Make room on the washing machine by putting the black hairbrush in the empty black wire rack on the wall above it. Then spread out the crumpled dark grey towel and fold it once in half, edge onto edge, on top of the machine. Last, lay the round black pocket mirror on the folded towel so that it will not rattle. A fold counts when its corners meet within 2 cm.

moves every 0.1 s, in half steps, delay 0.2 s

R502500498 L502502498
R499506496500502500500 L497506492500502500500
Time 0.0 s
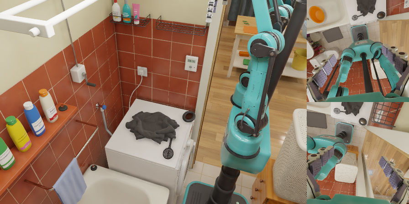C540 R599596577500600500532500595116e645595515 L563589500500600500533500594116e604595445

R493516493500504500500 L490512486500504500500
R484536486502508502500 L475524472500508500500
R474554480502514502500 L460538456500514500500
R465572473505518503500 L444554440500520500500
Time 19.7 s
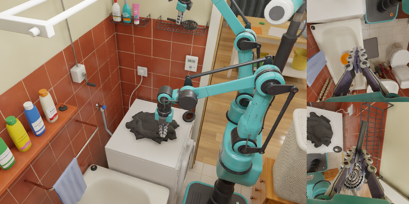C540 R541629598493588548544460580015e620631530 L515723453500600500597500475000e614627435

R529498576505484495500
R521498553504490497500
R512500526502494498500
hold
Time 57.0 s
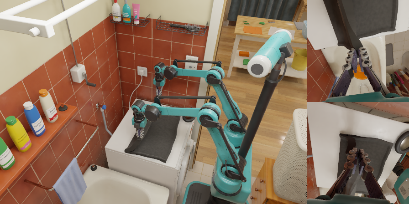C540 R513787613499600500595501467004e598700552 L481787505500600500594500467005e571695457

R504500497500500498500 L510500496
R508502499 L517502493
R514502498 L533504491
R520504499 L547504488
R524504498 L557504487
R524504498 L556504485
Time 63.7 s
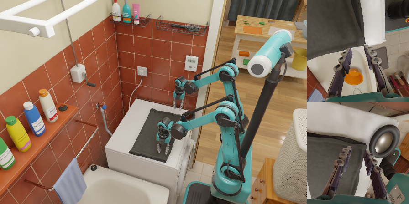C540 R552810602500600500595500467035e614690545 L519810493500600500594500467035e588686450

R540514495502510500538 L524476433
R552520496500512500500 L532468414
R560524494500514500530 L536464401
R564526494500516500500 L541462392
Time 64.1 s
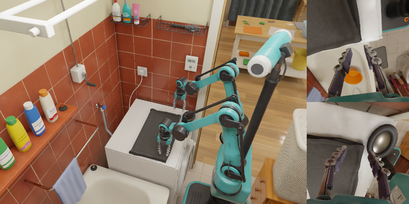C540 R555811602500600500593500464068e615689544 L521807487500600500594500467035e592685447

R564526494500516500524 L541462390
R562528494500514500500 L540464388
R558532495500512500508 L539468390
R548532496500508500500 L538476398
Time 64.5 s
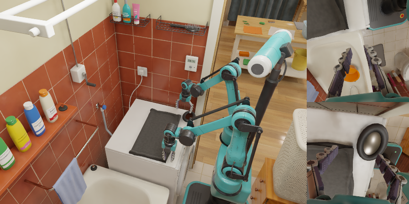C540 R567816601500600500589500455113e619688545 L528800467500600501594500467035e611682436

R538530498500506500500 L534484409
R526526498 L527490431
R518520499 L518494450
L510498472
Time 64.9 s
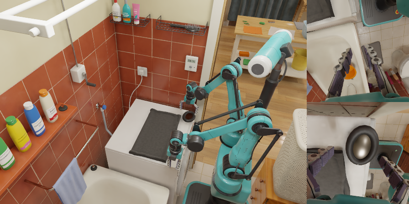C540 R574821601499600500587501451116e619689546 L533796452500600501594500467035e621682434

R506504499
hold
hold
hold
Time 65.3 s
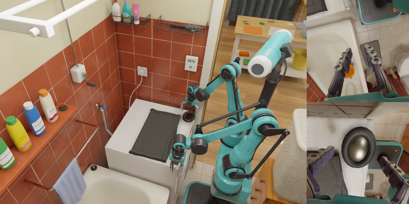C540 R577823601499600500587500450116e619689548 L536795446500600500594500467035e626683434

R500506500
R500514500
R502526498500498500500
R502534498
R502540498
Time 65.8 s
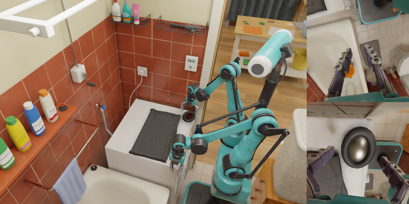C540 R576825601500600500587500451116e617690549 L536795446500600500594500467035e626683434

R502540498500498500500
R502534498
R502524498
R502514500
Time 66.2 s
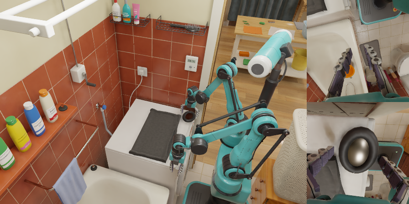C540 R577830600500600500587500451116e614693553 L536795446500600500594500467035e626683434

hold
hold
R502500500500500500465
hold
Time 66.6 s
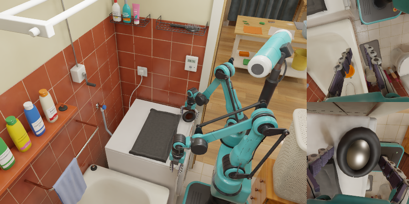C540 R577834600500600500588500452116e613695556 L536795446500600500594500467035e626683434

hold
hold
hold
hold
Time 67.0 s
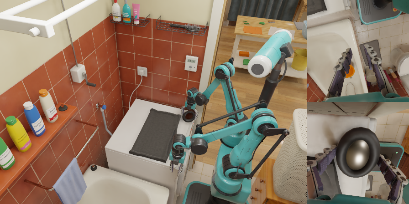C540 R577834600500600500588500452103e613695556 L536795446500600500594500467035e626683434

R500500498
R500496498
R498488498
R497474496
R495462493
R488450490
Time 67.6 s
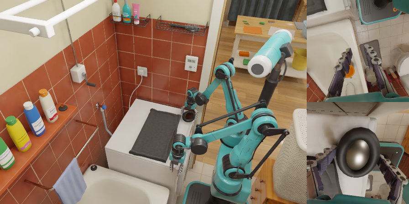C540 R576833600500600500588500452103e613694555 L536795446500600500594500467035e626683434

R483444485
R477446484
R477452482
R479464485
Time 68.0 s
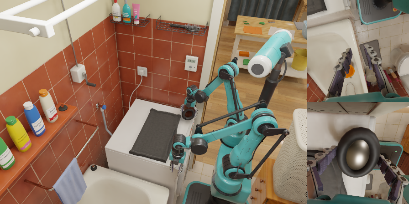C540 R575825599500600500588500452104e617690549 L536795446500600500594500467035e626683434

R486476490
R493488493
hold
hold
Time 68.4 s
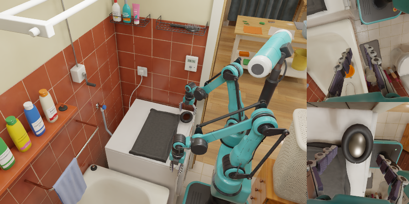C540 R571818596500600500588500452104e620688543 L536795446500600500594500467035e626683434

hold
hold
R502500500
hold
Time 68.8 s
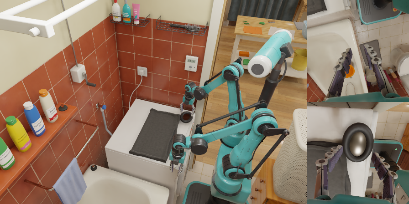C540 R570817596500600500588500452081e620687542 L536795446500600500594500467035e626683434

R502500500500500500505
R502502500
R502506502500502500516
R503512504500504500500
R503516506500506500511
R503520508500506500500
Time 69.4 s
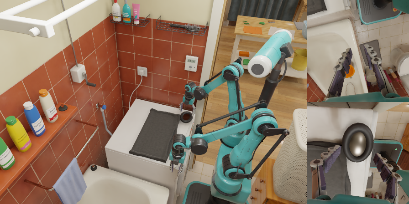C540 R570818596500600500588500452097e620687543 L536795446500600500594500467035e626683434

R504522510500506500509
R506526509500506500500
R503528508
R503534504500504500500
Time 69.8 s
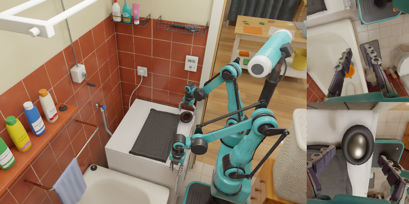C540 R571821598500600500586500449115e618689545 L536795446500600500594500467035e626683434

R502540502
R502542500
R502542500
R500534500
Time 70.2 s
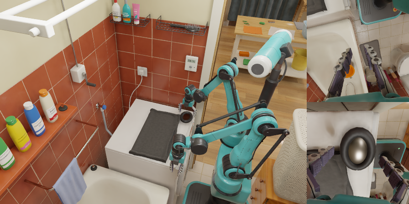C540 R571826599500600500585500447115e615691550 L536795446500600500594500467035e626683434

R502526500
R502516500
hold
hold
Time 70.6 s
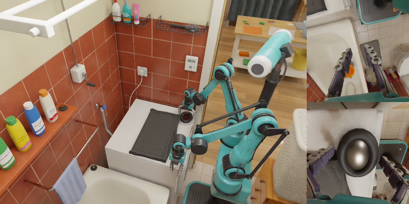C540 R571833599500600500585500447115e610695555 L536795446500600500594500467035e626683434

R500500498500500500466
hold
hold
R502500500
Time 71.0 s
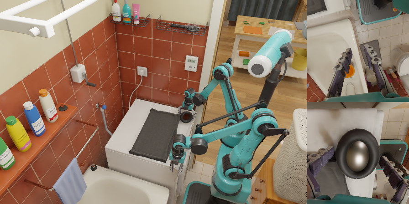C540 R571834599500600500585500447115e610695555 L536795446500600500594500467035e626683434

hold
R502496500
R502490498
R500478498
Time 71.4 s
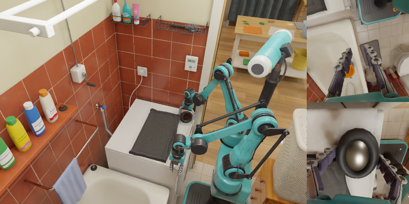C540 R571833599500600500585500447101e610695555 L536795446500600500594500467035e626683434

R497464496
R490450491
R486440486
R479440483
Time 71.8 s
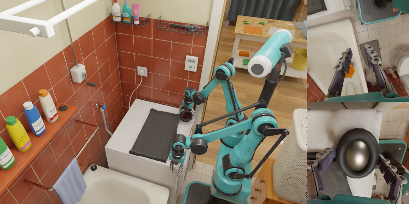C540 R571829599500600500585500447101e612693553 L536795446500600500594500467035e626683434

R477444482
R477456484
R482470487
R490484491
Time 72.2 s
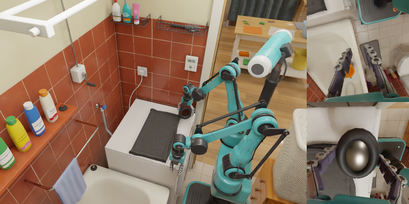C540 R567819596500600500585500447101e617689545 L536795446500600500594500467035e625683434

R495492495
hold
hold
hold
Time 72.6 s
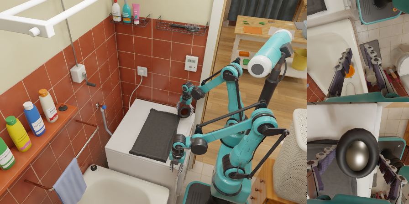C540 R565816595500600500585500447101e619688542 L536795446500600500594500467035e626683434

R493502493
R479502483
R456502469
R436502456
R415504441
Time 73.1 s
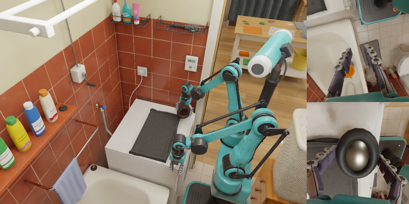C540 R563816593500600500584500446101e618688542 L536795446500600500594500467035e626683434

R402506431
R393506426
R390506425
R390504425
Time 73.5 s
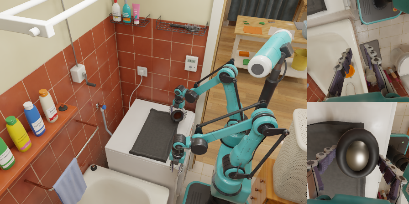C540 R548817583501600500584500446101e612689540 L536795446500600500594500467035e626683434

R392506424
R397510428
R404516433
R416526443
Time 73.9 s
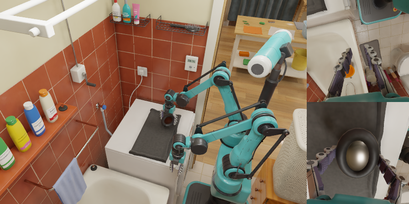C540 R529818570501600500584499446101e603693538 L536795446500600500594500467035e626683434

R429536453
R450544466
R466546475
R479540483
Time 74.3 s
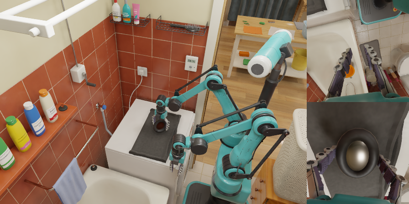C540 R515823561501600500584500446101e593698536 L535795446500600500594500467035e626683434

R488532490
R495522497
R500514498
hold
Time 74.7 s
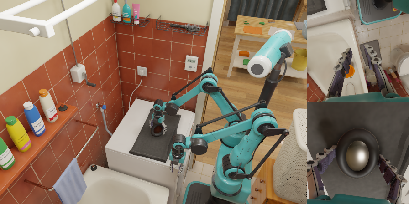C540 R511830558500600500584500446101e586703536 L536795446500600500594500467035e626683434

R502502500
hold
hold
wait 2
R502500502
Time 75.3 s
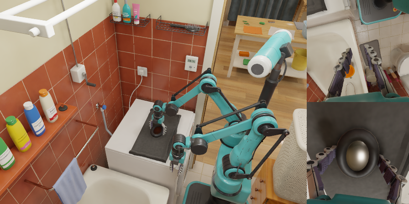C540 R511831558500600500585500447101e585704536 L536795446500600500594500467035e626683434

hold
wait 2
R502500500500500500515
hold
hold
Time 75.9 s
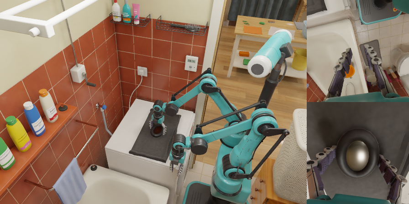C540 R511831558500600500585500447101e585704536 L536795446500600500594500467035e626683434

hold
hold
R502492500
R504480499
R504458497
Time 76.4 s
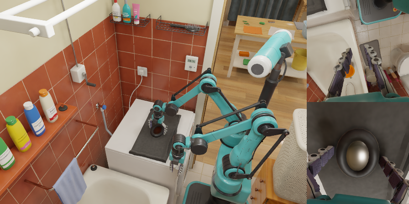C540 R511831558500600500585500447116e585704536 L535795446500600500594500467035e626683434

R508442497
R517426495
R533418491
R556418485
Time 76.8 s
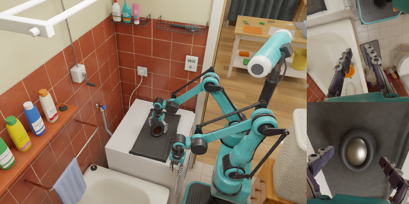C540 R511824558500600500585500447116e588701535 L536795446500600500594500467035e626683434

R575422477
R591428473
R597430472
R593438473
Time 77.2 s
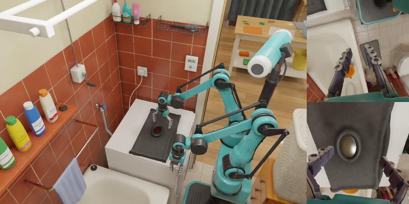C540 R521810555500600500585500447116e601692532 L536795446500600500594500467035e626683434

R583446474
R564460481
R544472487
R525486494
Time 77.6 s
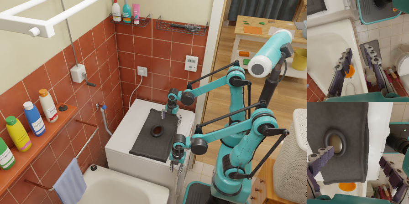C540 R536799551500600500585500447116e620685526 L536795446500600500594500467035e625683434

hold
hold
hold
hold
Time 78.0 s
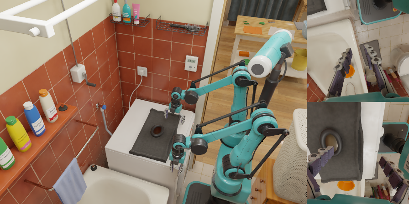C540 R540796550500600500585500447116e627683524 L536795446500600500594500467035e626683434

hold
hold
hold
hold
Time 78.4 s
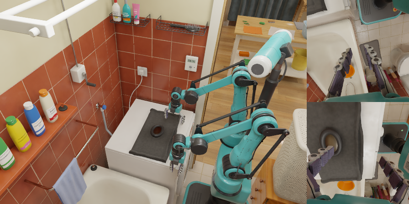C540 R540796550500600500585500447116e627683524 L536795446500600500594500467035e626683434

hold
hold
hold
hold
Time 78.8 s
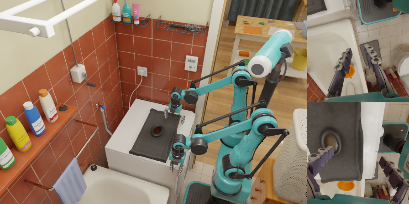C540 R540796550500600500585500447116e626683524 L536795446500600500594500467035e626683434

done
